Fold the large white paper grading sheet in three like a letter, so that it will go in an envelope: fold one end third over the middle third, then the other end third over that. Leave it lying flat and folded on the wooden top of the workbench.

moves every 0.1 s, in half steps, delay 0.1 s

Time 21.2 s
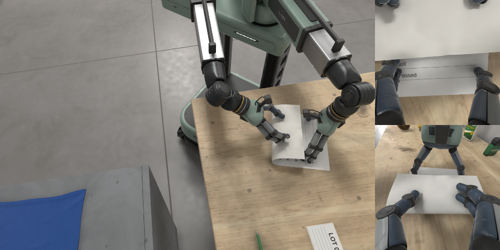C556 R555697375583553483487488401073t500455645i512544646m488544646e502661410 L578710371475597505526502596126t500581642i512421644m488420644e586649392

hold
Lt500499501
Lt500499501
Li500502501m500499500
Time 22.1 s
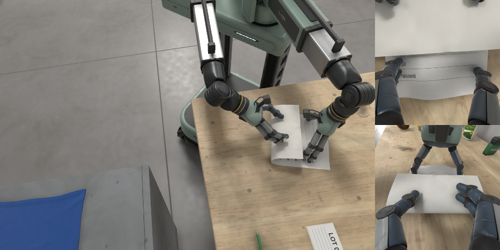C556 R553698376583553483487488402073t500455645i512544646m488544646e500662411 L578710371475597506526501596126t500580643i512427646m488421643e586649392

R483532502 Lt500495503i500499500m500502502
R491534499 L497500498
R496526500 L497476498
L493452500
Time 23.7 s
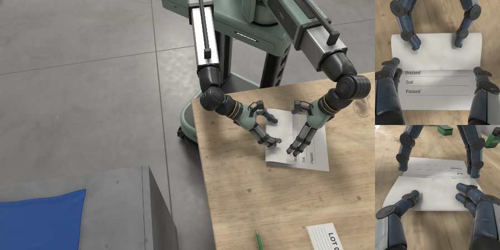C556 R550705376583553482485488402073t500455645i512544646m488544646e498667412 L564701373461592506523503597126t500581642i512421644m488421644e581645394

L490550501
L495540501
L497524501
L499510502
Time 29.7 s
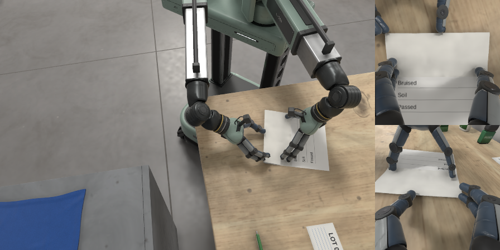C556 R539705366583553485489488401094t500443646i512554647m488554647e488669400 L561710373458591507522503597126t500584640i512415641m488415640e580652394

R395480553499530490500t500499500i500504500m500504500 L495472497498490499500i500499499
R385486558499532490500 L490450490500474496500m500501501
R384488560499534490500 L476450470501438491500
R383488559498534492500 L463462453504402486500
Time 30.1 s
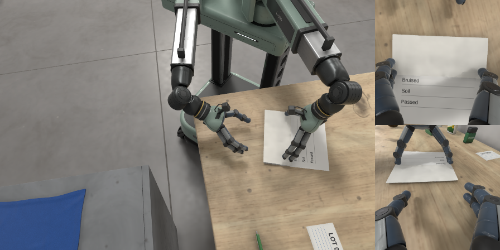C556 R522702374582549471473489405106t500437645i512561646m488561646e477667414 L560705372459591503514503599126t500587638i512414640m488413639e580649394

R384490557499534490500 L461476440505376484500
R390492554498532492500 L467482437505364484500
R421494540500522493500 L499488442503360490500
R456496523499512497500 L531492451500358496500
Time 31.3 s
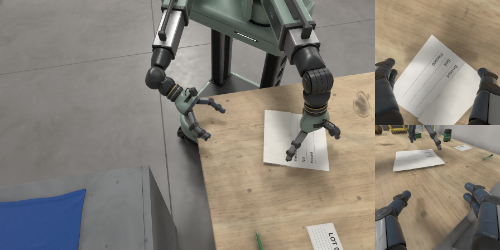C556 R500700384576544452452490413106t500437645i512561646m488561646e460668437 L577701359517595475415501447126t500587638i512414639m488414639e564643399

L540528558501374498500
L533548551501394498500
L519556534501430498500
L511550518500462500500
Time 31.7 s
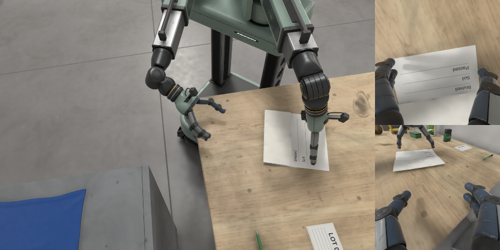C556 R500700384576544452452490413106t500437645i512561646m488561646e460668437 L584706368529595492468501405126t500587638i512414639m488414639e564646398

L503532506
hold
hold
hold
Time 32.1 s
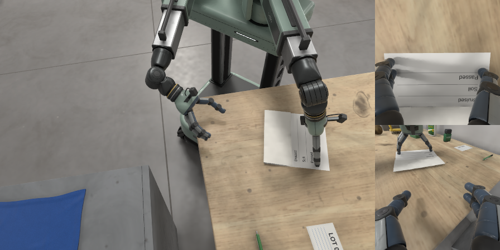C556 R500700384576544452452490413106t500437645i512561646m488561646e460668437 L585711369530595495478502402126t500587638i512414639m488413639e564651397

L489506491498522499500
L479506481499542497500m500502501
L469506473499560497500
R498498499 L465506468500566500500
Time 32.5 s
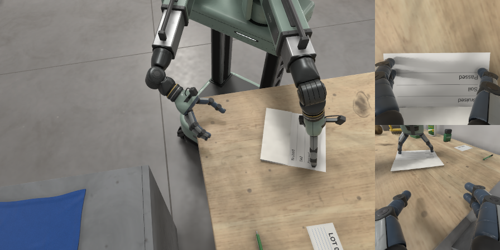C556 R500700384576544452452490413106t500437645i512561646m488561646e460668437 L583711368530595491466502406126t500587638i512414639m488412638e564651398

L461506468500570500500t500500501
L458506469500570500500m500503502
L456506472501570498500m500504502
L454506476501570498500
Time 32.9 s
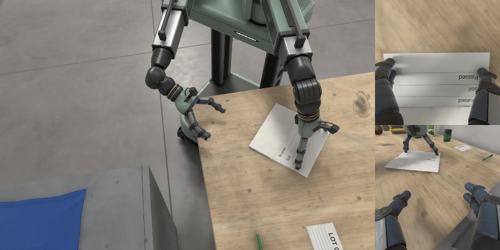C556 R500700384576544452452490413106t500437645i512561646m488561646e460668437 L578711363525595481435501424126t500587639i512414639m488412638e561651399

L450506478501570498500m500504502
L448506482500570500500m500504502
L445506484501570498500
L444506486501570498500
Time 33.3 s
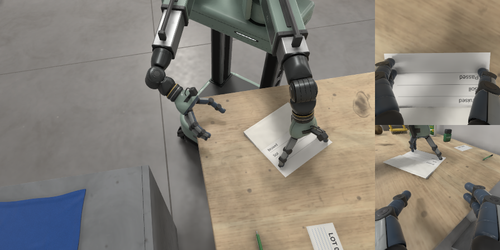C556 R500700384576544452452490413106t500437645i512561646m488561646e460668437 L570711359516595473411502453126t500587638i512414639m488413638e559651400

L442506489501570498500t500500499m500504503
L441506494501570498500
L441506498501572498500t500499500
L441506503500572500500m500505503
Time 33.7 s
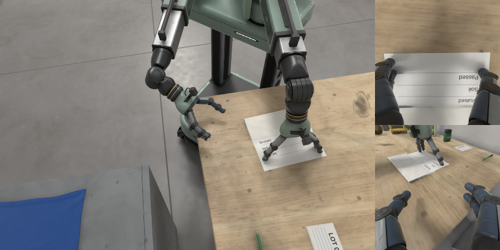C556 R500700384576544452452490413106t500437645i512561646m488561646e460668437 L561711357505595469401502489126t500587637i512414639m488413639e558651401

L440506507500570500500
L441506510500570500500
L439506513501570498500
L440506516501570498500m500506503
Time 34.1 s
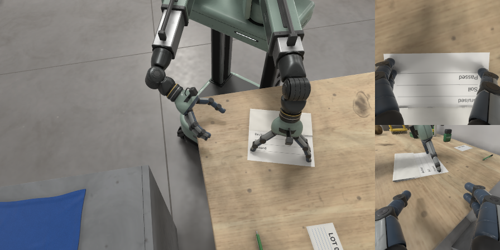C556 R500700384576544452452490413106t500437645i512561646m488561646e460668437 L552711358493595469404502527126t500587638i512414639m488413639e556651402

L442506520500570500500
L445506523500570500500
L447506527500570500500t500499501
L450506531500570500500m500506503
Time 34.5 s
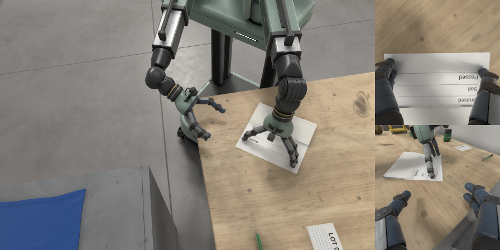C556 R500700384576544452452490413106t500437645i512561646m488561646e460668437 L543711361483595474420502560126t500587638i512414639m488413639e554651402

L450506534500572500500
L454506536500572500500
L456506539500570500500
L461506540500570500500m500506503
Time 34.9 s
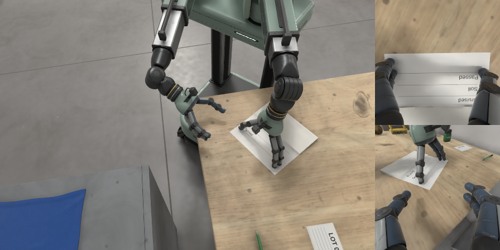C556 R500700384576544452452490413106t500437645i512561646m488561646e460668437 L536711367475595483448502586126t500588638i512414639m488414639e552651402

L463506543499570502500t500498502
L468506544499570502500
L471506546500570500500
L474508545500570500500
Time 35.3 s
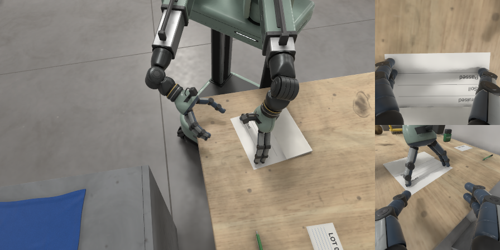C556 R500700384576544452452490413106t500437645i512561646m488561646e460668437 L530711374470595493483502599126t500588638i512414639m488414639e550651403

L478508545500570500500
L482506543499568502500t500498501
L488502532499550502500
L493498519
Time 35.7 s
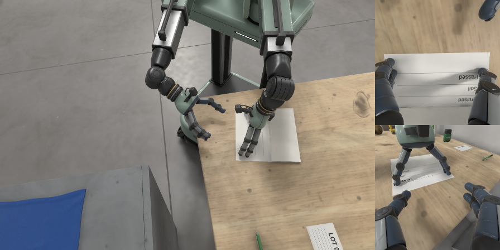C556 R500700384576544452452490413106t500437645i512561646m488561646e460668437 L527711381470595504520502598126t500587638i512414639m488414639e548651403

hold
hold
hold
L497500501t500499500m500504502
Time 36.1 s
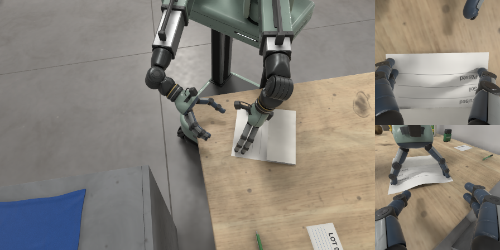C556 R500700384576544452452490413106t500437645i512561646m488561646e460668437 L527711382470595507527502596126t500587639i512414639m488416640e547651403

hold
Lm500503502
L497500501500502500500t500491506i500510506m500501502
Lm500508506
Lt500486508m500508506
Lt500483509
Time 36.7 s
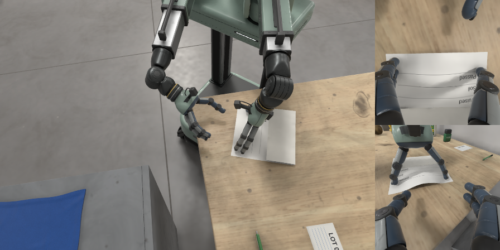C556 R500700384576544452452490413106t500437645i512561646m488561646e460667437 L527710383470595507528502596126t500584641i512421644m488415641e547650403

Lt500484507m500511506
Lt500487506
Lt500494502m500510505
Lt500497502
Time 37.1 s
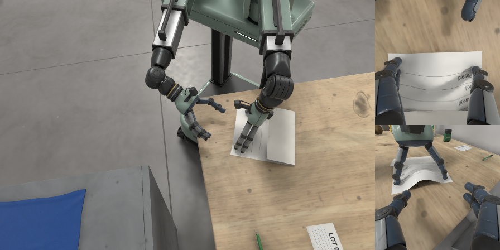C556 R500700384576544452452490413106t500437645i512561646m488561646e460668437 L527710383470595508528501596126t500578645i512424645m488418644e547650403

hold
hold
hold
hold
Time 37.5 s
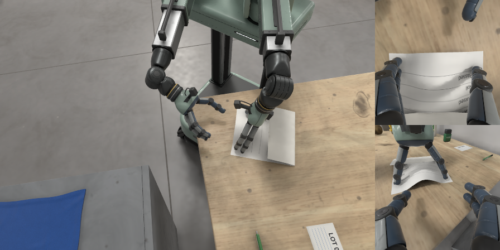C556 R500700384576544452452490413106t500437645i512561646m488561646e460668437 L527709382470595507528502596126t500579645i512424645m488419644e547650403

hold
L499506502
L499504502
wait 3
R515520479497500494500
R530540457494500490500
R541550441494500487500
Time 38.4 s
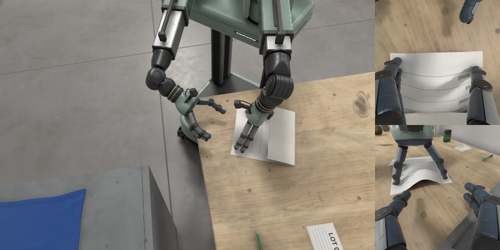C556 R501701382577542452452490413106t500437645i512561646m488561646e460668436 L527709382470595507528502596126t500578645i512424645m488420645e547650403

R543546437494500487500
R542530443
R541516450496500495500
R539504453498502496500
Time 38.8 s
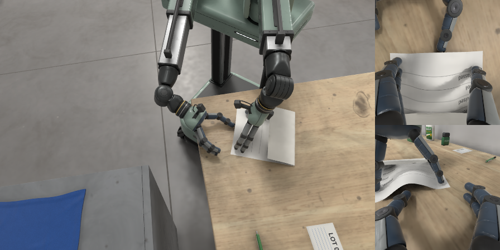C556 R509708373580536451451490413106t500437645i512561646m488561646e464678427 L527709382470595507528502596126t500578645i512424645m488420645e547650403

R536500458
R526500471
hold
R506498494
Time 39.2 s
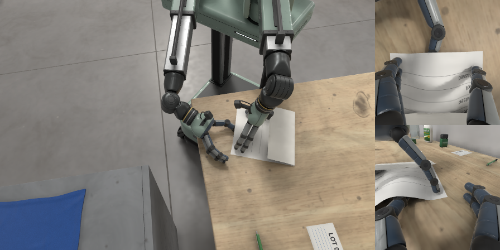C556 R514708367580534450451490414106t500437645i512561646m488561646e469680421 L527709382470595507528502596126t500578645i512424645m488420645e547650403

R501498498
hold
hold
L497478501t500504496i500497498m500500498
L502450501
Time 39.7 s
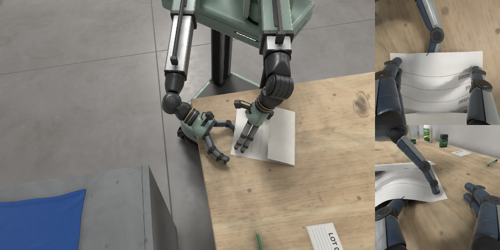C556 R515708366580534450450490414106t500437645i512561646m488561646e470680420 L527709382470595507528502596126t500578645i512424645m488421645e547650403

L521430496m500499497
L550426490t500501499m500498499
L583444481500500504500
L607464474502500508500
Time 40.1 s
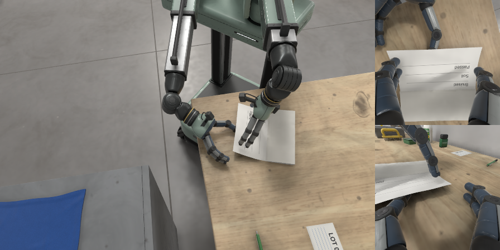C556 R515708366580534450450490414106t500437645i512561646m488561646e470680420 L531699381470595507528502596126t500581642i512421643m488421643e550643403

L623492472503500518500
L628514470506502526500
L631528470506502534500
L624532470506500534500
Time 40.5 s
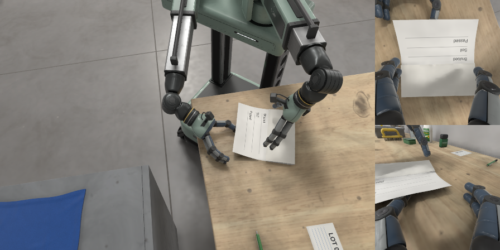C556 R514708366580534450450490414106t500437645i512561646m488561646e469680420 L551698377460591509528503596126t500581642i512421643m488420644e568642397

L588524480505500524500
L548512489
L515504497
hold
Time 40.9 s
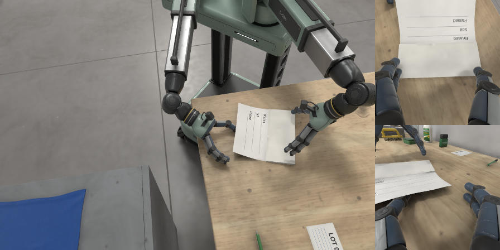C556 R515708366580534450450490414106t500437645i512561646m488561646e469680420 L564702374448585511528504596126t500581642i512421643m488420644e588649391

hold
hold
Rt500515500i500488500m500488500 L500522507500498500500
L501544510500496500500
Ri500488500m500488500 L501550510
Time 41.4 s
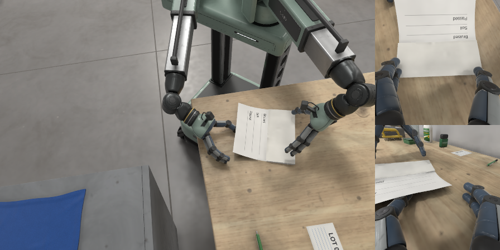C556 R515708366580534450450490414094t500444646i512555647m488556647e470680420 L565704374448585511527504596126t500581642i512421643m488420644e588649391

Ri500495500m500495500 L501538505
Rt500502500i500495500m500495500 L501520503
R500498504t500503500i500496500m500496500
R502498520500506500500t500501501i500493500m500493500
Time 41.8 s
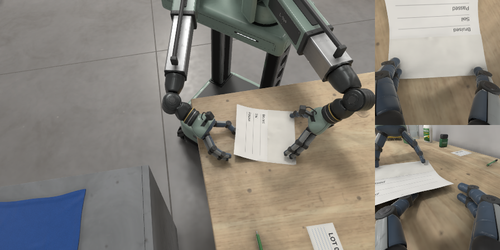C556 R515708366580534450450490414078t500452645i512547647m488547646e470680420 L565709375448585510526504596126t500581642i512421643m488420644e589655392

R505498540497514501500t500501500i500498500m500498500
R507498555497520501500t500506500i500494500m500494500 Lm500501500
R509498561497522501500t500518498i500486499m500486499
R509498561499522502500t500500499i500502500m500502500
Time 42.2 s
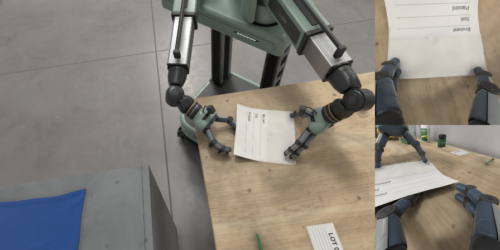C556 R515708372576534444444489418068t500456646i512541647m488542647e472680428 L565709375448585511526504596126t500581642i512421643m488420643e589655392

R511496560500522500500t500495500m500505500 L497504501
R515490555508518498500
R521480544518510497500 Lt500500501
R524472526526496494500 Lm500502501
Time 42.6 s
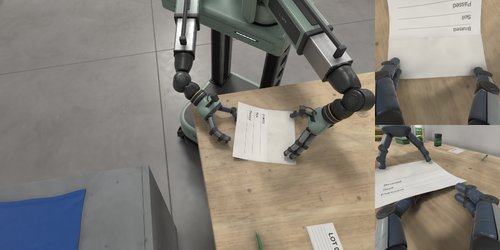C556 R517707381569535436435491425071t500455645i512543647m488543646e477678443 L565709375448585511526504596126t500581642i512421643m488420643e589655392

R530468508530482496500
R534468497529472498500
R536472491527464502500
R539472488523460504500
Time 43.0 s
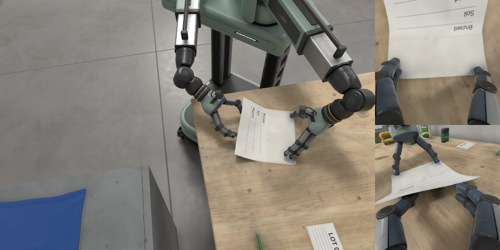C556 R522703383575543449442504418072t500455645i512544647m488544646e479671440 L565709375448585511526503596126t500581643i512421643m488420643e589655392

R545472487517456507500
R551470488511456509500
R555468488507460511500 Lt500499500
R561466487502470508500
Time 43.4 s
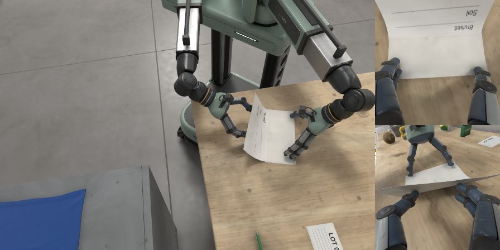C556 R530699382582550472463510408072t500455645i512544647m488544646e481665425 L565709375448585511526503596126t500581643i512421643m488420643e589655392

R564466486499478506500 Lt500499499
R563474488485482505500
R558484488475480507500 Lt500499500
R554500490468480507500 Li500499500m500501501
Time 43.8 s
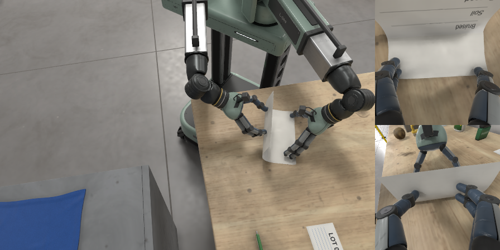C556 R541694380583553482475506403072t500455645i512544647m488544646e489659416 L565709375448585511526504597126t500581641i512421643m488420643e589655392

R550514490468480507500 Lt500495503i500503501m500504502
R539536493476486505500 Lt500489505i500507503m500508503
R525550493 Lt500487506i500510504m500511504
R511544497495496501500 Lt500489505i500506503m500509504
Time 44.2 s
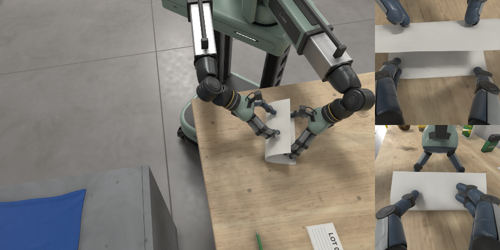C556 R548697379583553482485490402072t500455645i512544647m488544646e496660415 L565709375448585511526504596126t500580642i512424645m488421644e589655392

R505526499
Lt500493503i500499500m500506503
Lt500494503m500505503
hold
